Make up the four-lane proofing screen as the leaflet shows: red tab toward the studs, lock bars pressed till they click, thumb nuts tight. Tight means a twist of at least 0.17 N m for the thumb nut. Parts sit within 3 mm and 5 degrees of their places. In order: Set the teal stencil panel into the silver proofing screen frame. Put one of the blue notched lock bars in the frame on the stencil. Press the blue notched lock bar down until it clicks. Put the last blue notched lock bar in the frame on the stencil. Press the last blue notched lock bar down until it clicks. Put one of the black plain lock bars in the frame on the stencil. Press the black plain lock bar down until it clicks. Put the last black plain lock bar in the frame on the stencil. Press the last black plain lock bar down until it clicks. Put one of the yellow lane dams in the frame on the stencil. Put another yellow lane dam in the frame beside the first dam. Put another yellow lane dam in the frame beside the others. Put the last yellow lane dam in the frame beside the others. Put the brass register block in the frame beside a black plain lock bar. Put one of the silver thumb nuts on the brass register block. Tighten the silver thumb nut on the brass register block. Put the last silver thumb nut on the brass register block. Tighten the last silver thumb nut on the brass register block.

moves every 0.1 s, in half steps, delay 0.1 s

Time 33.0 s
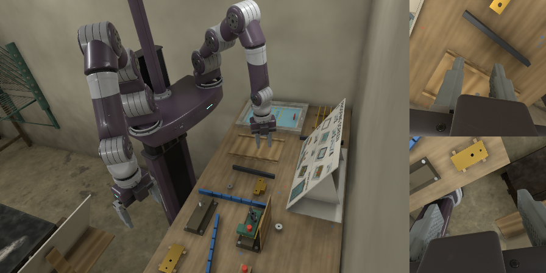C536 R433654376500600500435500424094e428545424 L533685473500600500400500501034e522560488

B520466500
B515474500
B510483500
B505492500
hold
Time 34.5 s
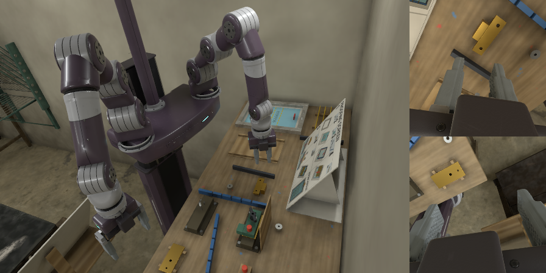C536 R429654357500600500435500424094e424545404 L528685453500600500400500501034e518560467

L467506462500504500500
L454510449500504500500
L446512440499504502500
L444512436497504501500
L443512433497504501500
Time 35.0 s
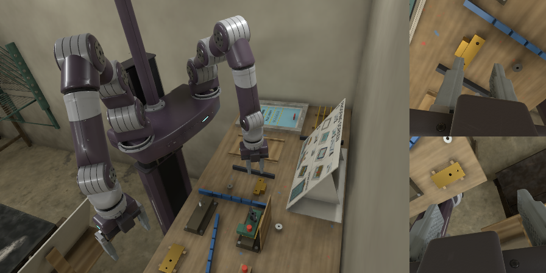C536 R429654357500600500435500424094e424545404 L519688441500600501400500504034e510564459

L443514433499504502500
L440516434499506502497
L440514434
L443512433497504501500
L445512434497506501500
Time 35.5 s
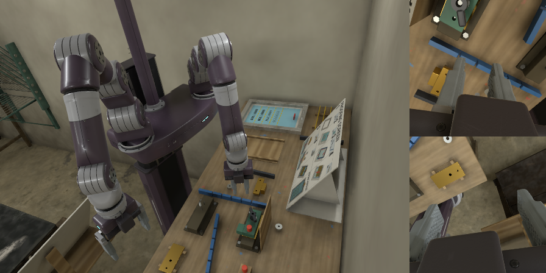C536 R429654357500600500435500424094e424545404 L503692423500600501400500508031e496571450

L444514436499506502500
L445516434499504502500
L445516434497504501500
L444522436497504501500
L443530440497506501497
